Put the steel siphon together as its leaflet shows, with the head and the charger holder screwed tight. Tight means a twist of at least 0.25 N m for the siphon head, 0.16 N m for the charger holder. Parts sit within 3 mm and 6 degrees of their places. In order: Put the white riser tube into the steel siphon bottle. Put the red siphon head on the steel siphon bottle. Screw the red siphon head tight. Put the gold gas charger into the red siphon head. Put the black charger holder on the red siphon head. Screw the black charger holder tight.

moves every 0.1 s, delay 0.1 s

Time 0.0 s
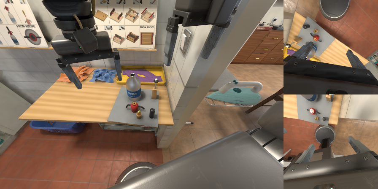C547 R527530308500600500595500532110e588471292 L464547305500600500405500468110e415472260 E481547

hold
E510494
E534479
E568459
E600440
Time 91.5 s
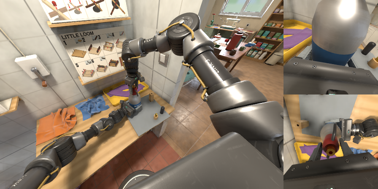C545 R482614372500600501445501416054e533521342 L486650376564517575576500435092e409613276 E478545

hold
R500500500500500500497
hold
R500500500500500500497
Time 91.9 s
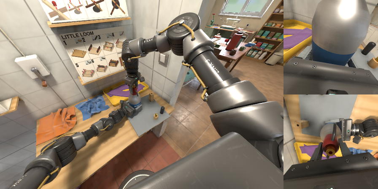C545 R482614372500600501445501416048e533521342 L486650376564517575576500435092e409613276 E478545

hold
R500500500499500500497
hold
R500500500500500500497
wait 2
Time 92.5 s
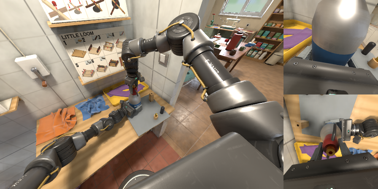C545 R482614372500600501445501416047e533521342 L486650376564517575576500435092e409613276 E478545

R500500500500508500497
R500501500500517500500
R500501500500522501500
R500501500500522501500
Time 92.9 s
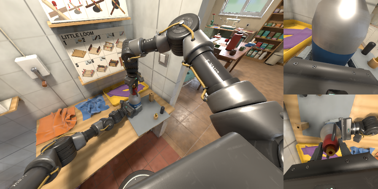C545 R482614372501600500437501422047e533522343 L486650376564517575576500435092e409613276 E478545

R500501500500522500500
R500501500499523500500
R500501500500523500500
R500501500500522500500
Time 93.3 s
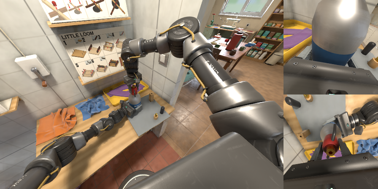C545 R482614372500600500415500447047e534524344 L486650376564517575576500435092e409613276 E478545

R500501500500522500500
R500501500500521500500
R500501500500514500500
hold
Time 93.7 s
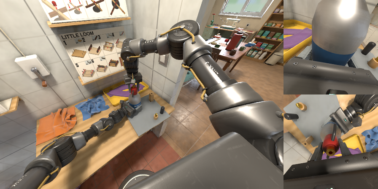C545 R482614372501600500404501473047e534526344 L486650376564517575576500435092e409613276 E478545

hold
hold
R500501500500508500500
R500501500500517500500
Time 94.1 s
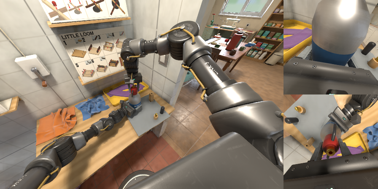C545 R482614372501600500403501475047e534526344 L486650376564517575576500435092e409613276 E478545

R500501500500522500500
R500501500500522500500e501502501
R500501500500522500500e500496499
R500501500500523500500
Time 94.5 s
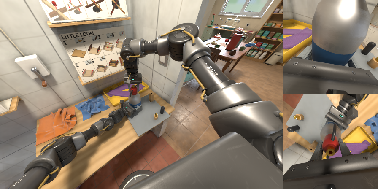C545 R482614372501600500400501499047e535527345 L486650376564517575576500435092e409613276 E478545

R499501500500523500500
R499501500500522500500
R500501500500522500500e501500500
R500501500500521500500e500495498
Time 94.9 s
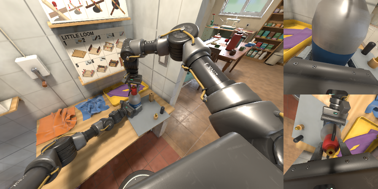C545 R482614372501600500405501532047e534528345 L486650376564517575576500435092e409613275 E478545

R500501500500514500500
hold
hold
hold
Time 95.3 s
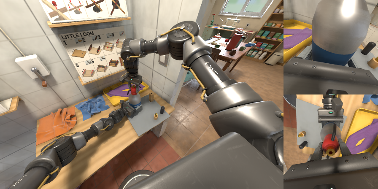C545 R482614372500600500412501547047e534526344 L486650376564517575576500435092e409613276 E478545

R500501500500508500500
R500501500500517500500
R500501500500522500500
R499501500500522500500
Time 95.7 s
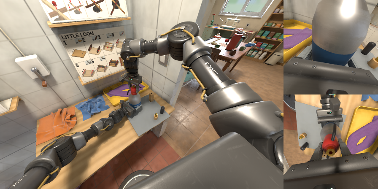C545 R482614372501600500417501555047e534527345 L486650376564517575576500435092e409613276 E478545

R500501500500522500500e500497499
R500501500500523500500
R500501500500523500500
R500501501500523500500
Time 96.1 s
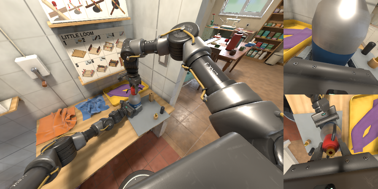C545 R482614372500600500439501580047e535527345 L486650376564517575576500435092e410613276 E478545

R500501501500522500500e501500500
R500501501500521500500e499494498
R500501501500514500500
hold
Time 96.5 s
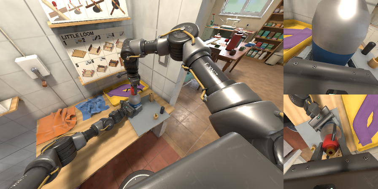C545 R482614372500600499464501593047e534526345 L486650377564517575576500435092e410613276 E478545

hold
hold
R500501501500508500500
R500501501500516500500
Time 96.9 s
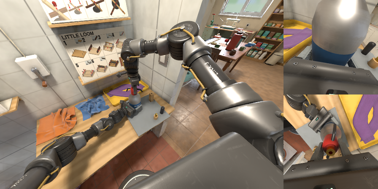C545 R482614372500600499467501594047e534526345 L486650377564517575576500435092e410613276 E478545

R500501501500522500500
R500501500501523500500e501500500
R500501500500523500500e500496499
R500501501500522500500
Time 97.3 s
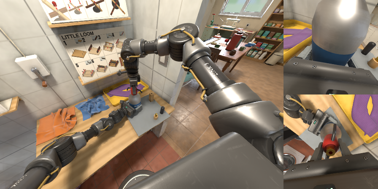C545 R482614372500600500490500600047e535527345 L486650376564517575576500435092e410613276 E478545

R500501501500522500500
R500501501500522500500
R500501501500523500500e499498499
R499501501500521500500
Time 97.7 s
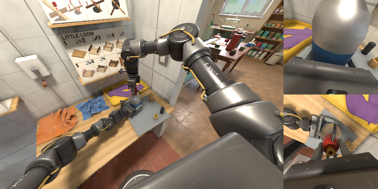C545 R482614372500600500523500597047e535527345 L486650376564517575576500435092e410613276 E478545

R499501501500514500500
hold
hold
hold
